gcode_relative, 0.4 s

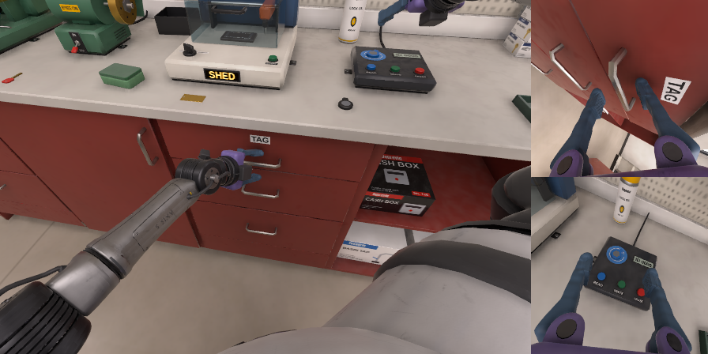R 454 -656 350, 69 -47 -55, -56 -83 0, 80. L 521 -299 40, 28 -80 -53, 41 -41 82, 50. Camera 105 -45 525, 56 -38 -74, -57 -82 0

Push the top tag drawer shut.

T2 G91 G1 X1.8 Y-1.9 Z-0.2 A0.0 B0.0 C0.0 S50.1
